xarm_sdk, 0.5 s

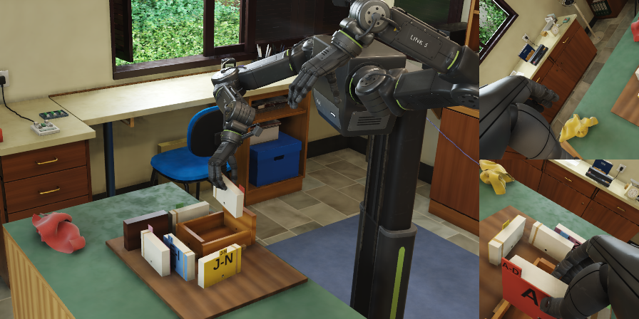R 426 68 1069, -17 26 -95, 91 41 -5, 19, tips 13 21 105, 17 53 105, 3 52 105, -11 50 102, -24 49 91. L 341 456 1429, 0 0 -100, -100 0 0, 81, tips 13 10 103, 18 -89 104, 3 -90 105, -11 -90 102, -24 -88 86. Base. Camera 823 1683 1835, -24 -89 -38, -97 25 3
right.set_servo_cartesian([425.5, 68.2, 1069.1, -177.2, -17.7, 113.3])
right.set_gripper_position(198)
right.move_thumb(12.8, 21.0, 104.6)
right.move_index(17.2, 52.8, 105.4)
right.move_middle(3.2, 52.0, 104.9)
right.move_ring(-10.9, 50.3, 102.2)
right.move_little(-23.5, 48.8, 91.3)
left.set_servo_cartesian([340.5, 455.9, 1428.9, 179.9, -0.2, -90.0])
left.set_gripper_position(850)
left.move_thumb(12.6, 10.4, 103.3)
left.move_index(17.7, -89.1, 104.2)
left.move_middle(3.4, -89.5, 105.2)
left.move_ring(-10.6, -90.1, 102.1)
left.move_little(-23.7, -87.9, 85.7)
base.move(0.0, 0.0, 0.0)

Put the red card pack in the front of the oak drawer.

right.set_servo_cartesian([428.3, 58.4, 1028.9, -176.8, -17.3, 112.9])
right.set_gripper_position(43)
right.move_thumb(12.4, 40.1, 98.6)
right.move_index(16.9, 41.6, 101.6)
right.move_middle(3.5, 47.5, 103.1)
right.move_ring(-10.6, 47.8, 101.3)
right.move_little(-22.7, 47.4, 91.9)
left.set_servo_cartesian([340.6, 456.5, 1428.6, 179.9, -0.1, -90.0])
base.move(0.0, -0.2, 0.0)
